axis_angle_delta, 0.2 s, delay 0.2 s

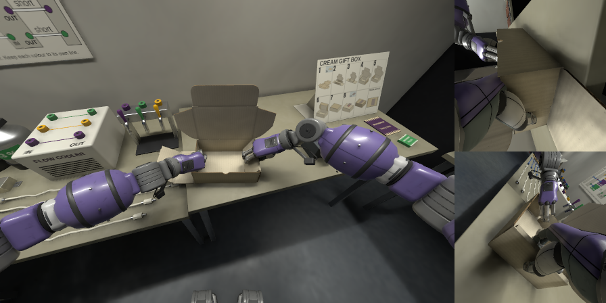R 516 -121 49, 28 7 -96, -3 100 6, 31, tips 17 46 124, 26 91 124, 9 91 124, -11 43 56. L 536 119 41, 85 5 -53, -5 100 0, 0, tips 13 -39 124, 24 -50 124, 7 -50 125, -10 -43 56. Base. Head 0 50. Camera 156 -1 521, 65 0 -76, 0 -100 0

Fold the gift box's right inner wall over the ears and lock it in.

right position: -0.2 0.1 -1.6; rotation: -0.18 0.98 0.02 1.4; gripper: 1.3; thumb: 0.0 1.7 -0.7; index: -0.4 -0.4 0.1; middle: -0.4 -0.6 0.1; ring: 0.0 -0.1 0.0
left position: 0.0 0.1 -0.9; rotation: 0.88 0.47 0.03 0.3; gripper: 0.0; thumb: 0.7 -4.0 -2.3; index: -0.5 1.5 -0.8; middle: -0.3 1.9 -1.2; ring: 0.0 0.1 0.1
base: 0.0 0.0 0.0
head: 0.1 0.0
